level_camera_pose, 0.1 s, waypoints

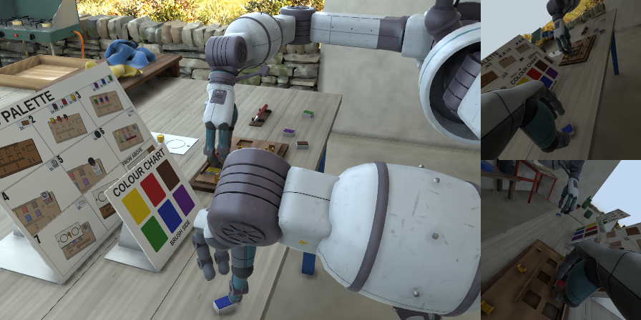R -46 497 946, 0 100 0, -26 0 -97, 16, tips 22 39 153, 30 76 154, 6 75 154. L -24 479 502, 0 100 0, 46 0 -89, 39, tips 21 -28 153, 30 -88 154, 5 -88 154. Base. Camera 540, 0 48 88, 100 1 0
R488624486500600500474500403016t500500500i500500500m500500500 L494620375500600500546500411039t500500500i500500500m500500500 B500500500

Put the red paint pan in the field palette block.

R489625486500600500474500403002t501509497i500495498m500497499 L494620375500600500545500411040t500499500 B499500500
